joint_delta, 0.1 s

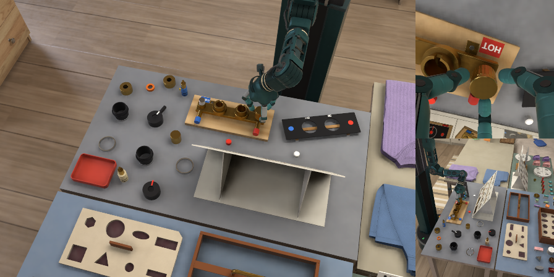R joints -10 -5 101 -40 -102 -85, 343 -24 72, 0 0 -100, 2 100 0, 46, tips 0 -31 153, 27 15 152, -27 16 152. Torso joints 838. Base. Camera 1197 226 1321, -46 -25 -85, -43 90 -3

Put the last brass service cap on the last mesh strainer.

R500500513498490492501t500500500i500500500m500500500
